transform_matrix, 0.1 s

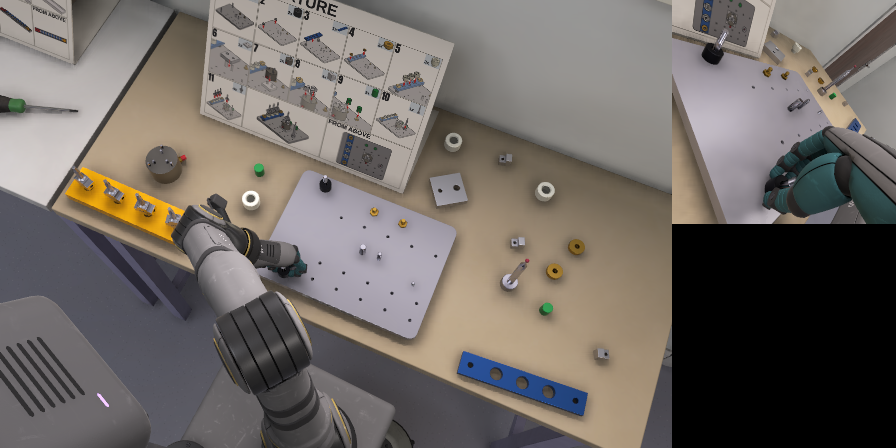R 296 175 33, -1 0 -100, 43 -90 0, 12, tips 11 30 106, 19 53 106, 3 56 106. Base. Camera 9 -63 1126, 34 16 -93, 44 -90 1
matrix: 0.904 0.427 -0.011 0.296 0.427 -0.904 -0.004 0.175 -0.012 -0.001 -1.000 0.033; gripper: 0.012; thumb: 0.011 0.030 0.106; index: 0.019 0.053 0.106; middle: 0.003 0.056 0.106
base: 0.000 0.000 0.000

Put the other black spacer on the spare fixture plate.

gripper: 0.000; thumb: 0.010 0.030 0.106; index: 0.019 0.052 0.106; middle: 0.003 0.055 0.106
